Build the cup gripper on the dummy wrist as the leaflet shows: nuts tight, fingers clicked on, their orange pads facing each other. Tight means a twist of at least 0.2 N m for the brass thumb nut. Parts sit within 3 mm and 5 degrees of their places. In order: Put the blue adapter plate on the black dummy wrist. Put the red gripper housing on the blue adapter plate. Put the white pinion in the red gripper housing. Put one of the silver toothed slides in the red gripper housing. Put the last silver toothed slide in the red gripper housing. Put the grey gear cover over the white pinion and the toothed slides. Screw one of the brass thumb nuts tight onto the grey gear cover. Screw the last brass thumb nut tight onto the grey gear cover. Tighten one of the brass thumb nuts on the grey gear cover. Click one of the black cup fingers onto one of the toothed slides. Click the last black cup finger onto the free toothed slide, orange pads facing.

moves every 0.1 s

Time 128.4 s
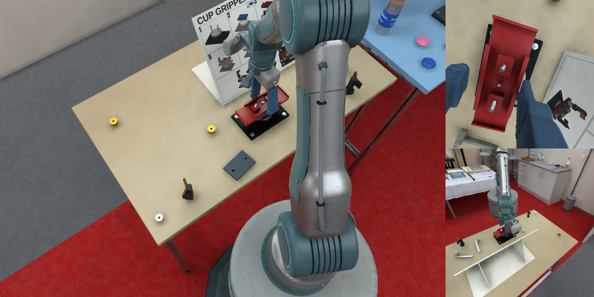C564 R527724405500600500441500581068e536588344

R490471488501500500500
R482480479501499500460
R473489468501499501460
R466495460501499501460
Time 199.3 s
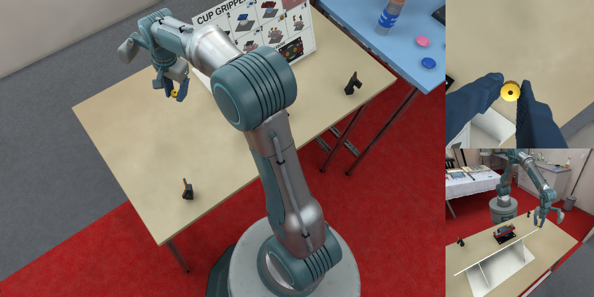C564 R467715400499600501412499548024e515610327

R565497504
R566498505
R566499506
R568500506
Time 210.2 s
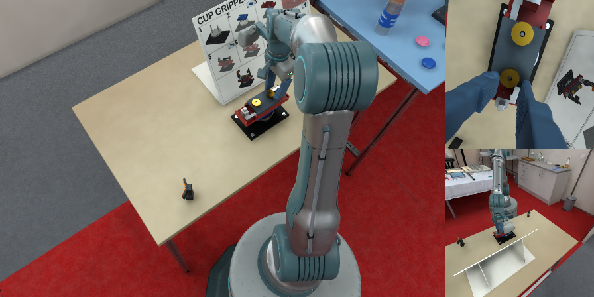C564 R537721409500600499442500581031e542605328

R480500480
R498504483
R517503498
R525498512
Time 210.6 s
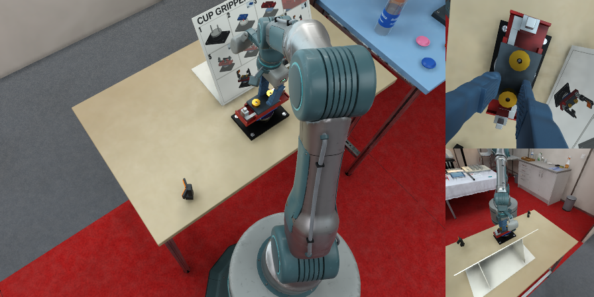C564 R533722404500600500441500581029e541604325

R519498516
R504498513
R485498500
R474500486500500499507
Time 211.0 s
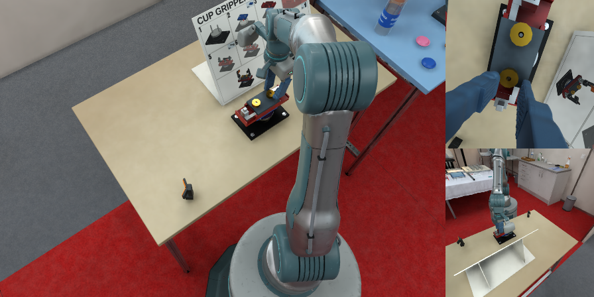C564 R537721409500600500441500581031e542606328

R479502478
R493505481
R504504488
R508499498
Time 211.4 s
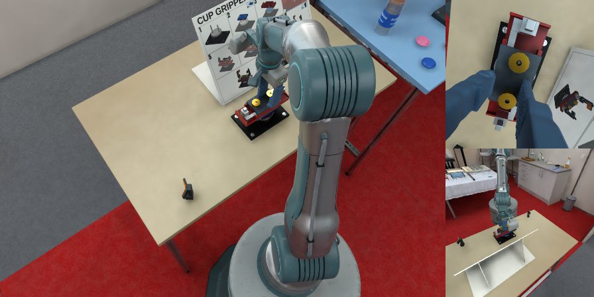C564 R532722403501600500441500581036e541604325

R509499500
R510499500
R510499501
R511499501
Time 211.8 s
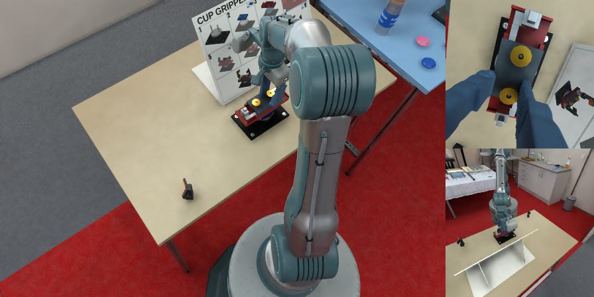C564 R534722405500600500441500581036e541604325

R511499501
R511499501
R510499500
R510499500
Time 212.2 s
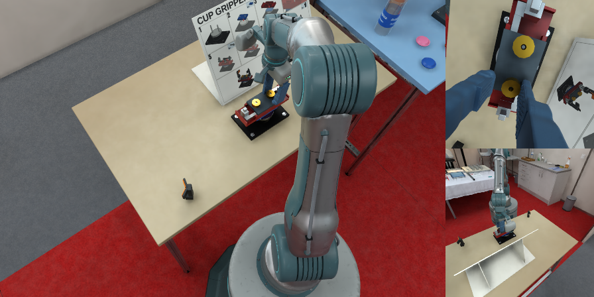C564 R537722406500600500442500581036e542604326

R510499500
R510499500
R506500502
R500500502
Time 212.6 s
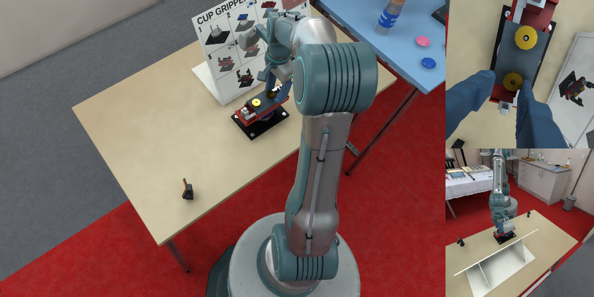C564 R539722408500600500442500581036e543605328

R487500495
R476499487
R481498483
R495497487
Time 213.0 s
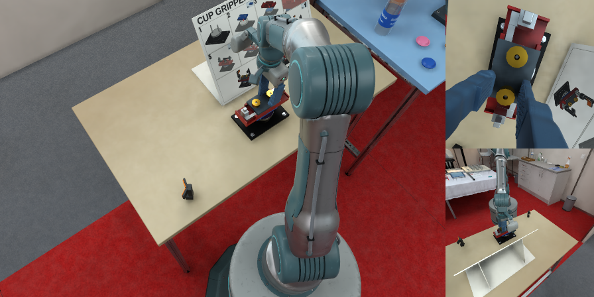C564 R532722404501600500442501581036e541604326

R506498494
R508499499
R509499499
R510498500
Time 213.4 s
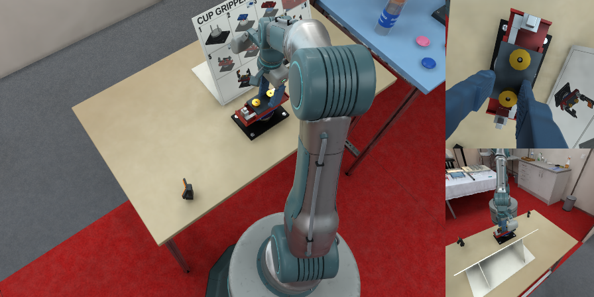C564 R533722404500600500441500581036e541604325

R511498500
R511498501
R511498501
R510499501
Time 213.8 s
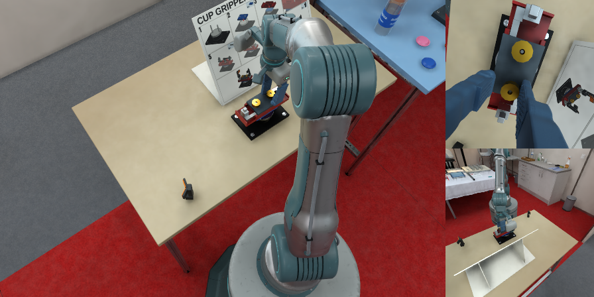C564 R535721406500600500441500581036e542604326

R510500501
R510500501
R510500501
R510500502
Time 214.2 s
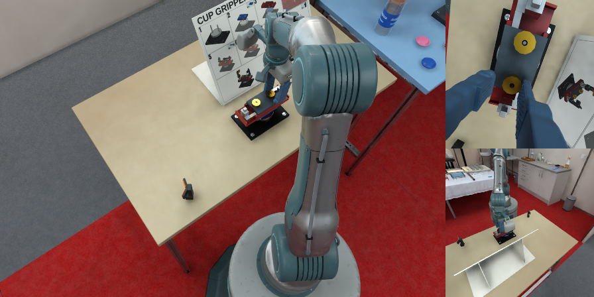C564 R537721407500600500442500581036e543605327

R507500504
R502500505
R500499504
hold
